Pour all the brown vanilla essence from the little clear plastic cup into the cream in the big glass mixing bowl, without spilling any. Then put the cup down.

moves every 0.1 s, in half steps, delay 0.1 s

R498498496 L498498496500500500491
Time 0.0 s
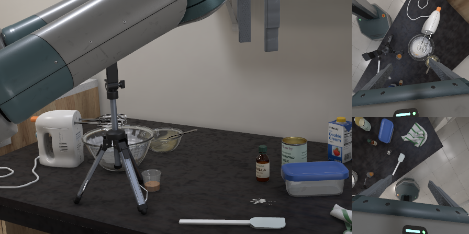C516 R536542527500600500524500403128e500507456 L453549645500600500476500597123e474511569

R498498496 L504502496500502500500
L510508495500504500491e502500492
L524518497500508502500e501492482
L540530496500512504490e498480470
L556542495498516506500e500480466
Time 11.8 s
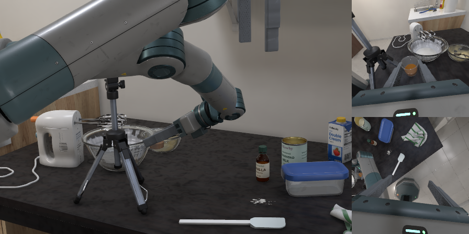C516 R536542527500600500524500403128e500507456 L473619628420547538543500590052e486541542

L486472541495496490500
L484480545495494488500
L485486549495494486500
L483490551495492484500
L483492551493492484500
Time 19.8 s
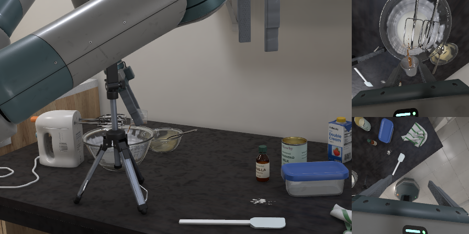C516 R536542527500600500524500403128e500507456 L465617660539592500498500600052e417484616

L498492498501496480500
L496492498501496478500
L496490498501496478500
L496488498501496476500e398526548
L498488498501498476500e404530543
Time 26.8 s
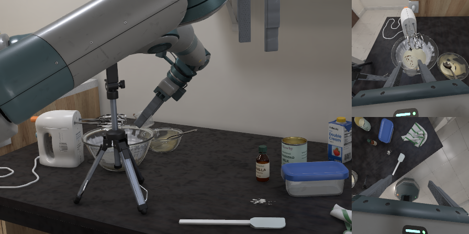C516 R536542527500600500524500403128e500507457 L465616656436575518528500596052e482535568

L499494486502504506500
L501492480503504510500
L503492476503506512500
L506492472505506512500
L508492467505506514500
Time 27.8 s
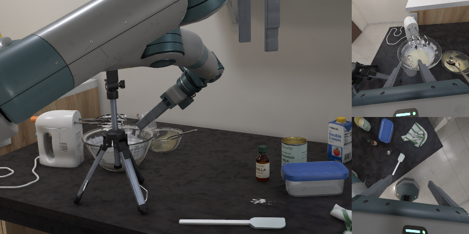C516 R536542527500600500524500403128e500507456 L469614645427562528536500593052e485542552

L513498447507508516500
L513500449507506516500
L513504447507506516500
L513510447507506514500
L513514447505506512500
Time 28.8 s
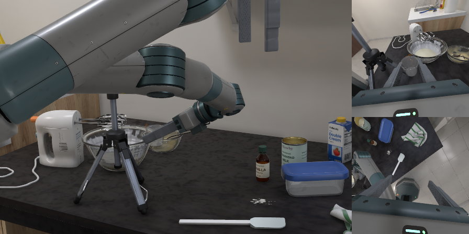C516 R536542527500600500524500403128e500507457 L474620625420546539543500590052e486555533

L500538470e498516496
L497544476e498518502
L495546482e498524504
L493548486500500500500e498530506
L494550492e499532512
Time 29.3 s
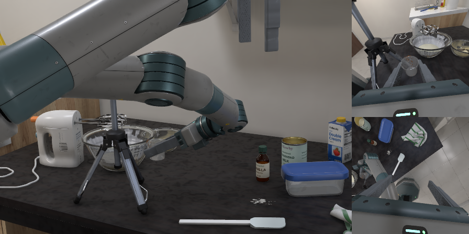C516 R536542527500600500524500403128e500507456 L474630620420545539544500590052e485559531

L494550494e499538514
L492550498e497538512
L492548498e497538512
L492546498e497534514
L492542498
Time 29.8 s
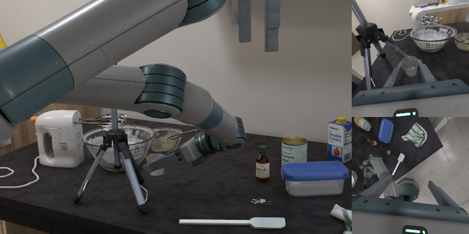C516 R536542527500600500524500403128e500507457 L473640619420545539544500590052e485565533

L490538499
L490532501
L492526500
L494522500
L496518500
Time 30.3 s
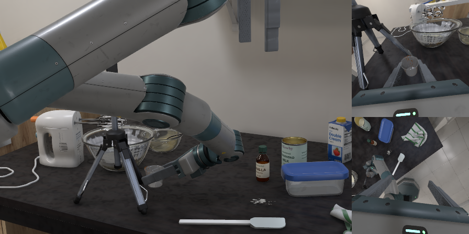C516 R536542527500600500524500403128e500507457 L472647619420545539544500590052e484570534

L498512500
L498508500
hold
hold
L498500498
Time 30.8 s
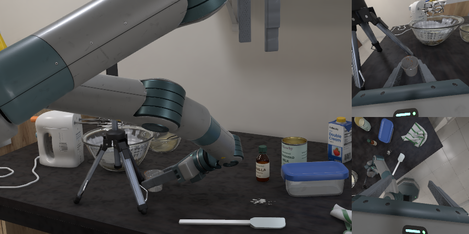C516 R536542527500600500524500403128e500507457 L472650620420545539544500590052e484572535

hold
hold
L498500498500500500540
hold
hold
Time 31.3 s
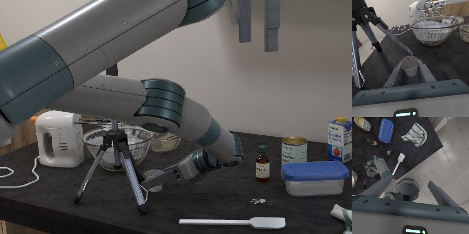C516 R536542527500600500524500403128e500507457 L472650619420545539544500590088e484572535

hold
L500494498
L504490496
L512482493
L519472489
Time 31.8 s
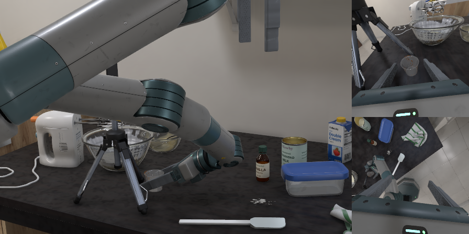C516 R536542527500600500524500403128e500507457 L472649619420545539544500590092e484572535

L525462487
L529454486e502474500
L531446488e502470502
L536438492e502464508
L534432494500500500500
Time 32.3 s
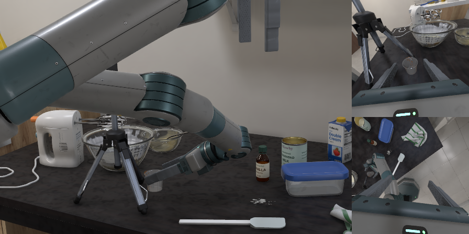C516 R536542527500600500524500403128e500507457 L478641617420545539544500590092e485566534

L532426496
L524426499
L520426501
L518432503
L514438505
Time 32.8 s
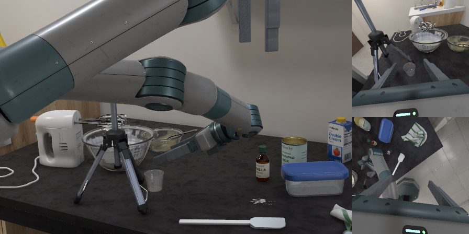C516 R536542527500600500524500403128e500507456 L484626617420545539544500590092e486558534

L512452503
L508462504
L506476502e501492514
L502486502e501496514
Le501498514
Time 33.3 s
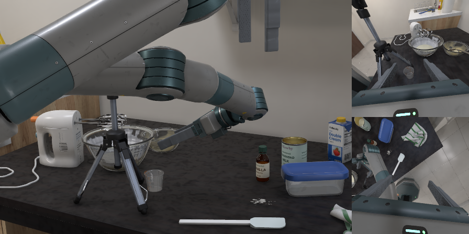C516 R536542527500600500524500403128e500507456 L487618617420545539544500590092e486554534

hold
hold
hold
hold
hold
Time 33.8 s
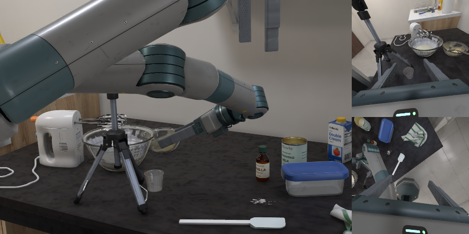C516 R536542527500600500524500403128e500507456 L487618618420545539544500590092e486553535

hold
hold
hold
hold
hold
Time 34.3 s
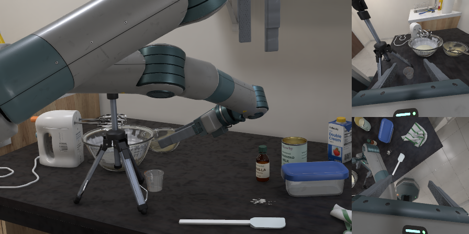C516 R536542527500600500524500403128e500507456 L487618618420545539544500590092e486553535

hold
hold
hold
hold
hold
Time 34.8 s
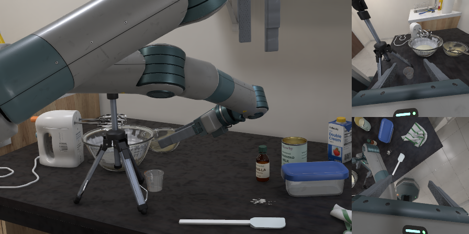C516 R536542527500600500524500403128e500507456 L487618618420545539544500590092e486553535

done
